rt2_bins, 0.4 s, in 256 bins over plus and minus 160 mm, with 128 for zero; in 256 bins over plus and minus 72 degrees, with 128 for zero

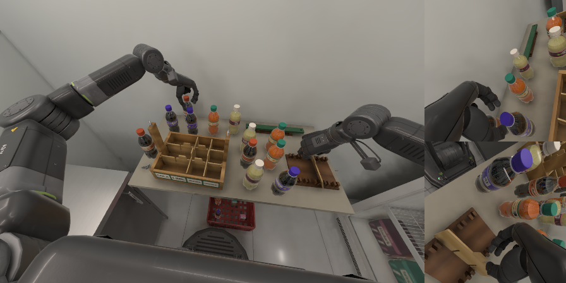R 432 -345 1027, 34 -48 -81, 0 86 -51, 17, tips 15 31 124, 24 62 125, 6 62 125, -10 40 66, -21 39 59. L 577 176 1121, 1 0 -100, -73 68 -1, 34, tips 15 -22 124, 23 -71 125, 7 -71 125, -10 -40 66, -21 -39 60. Head 7 50. Camera 69 9 1484, 64 8 -77, 12 -99 0

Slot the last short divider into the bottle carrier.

0 129 118 108 127 128 128 212 128 129 128 128 128 128 128 127 128 128 128 128 128 128 128 128 128 128 128 128 128 163 128 128 128 128 128 128 128 128 128 128 128 128 128 128 128 128 128
